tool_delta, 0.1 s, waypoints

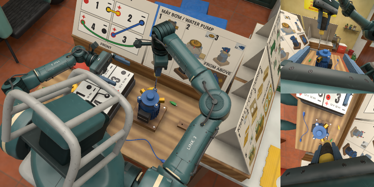R 97 849 634, 0 100 0, -4 0 100, 29. L -54 919 666, 88 0 -47, -47 0 -88, 110. Base. Camera 1163, 3 85 52, 100 -3 0

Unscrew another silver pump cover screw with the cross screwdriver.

R498501505500501458471 L500500501499500500500 B500500500
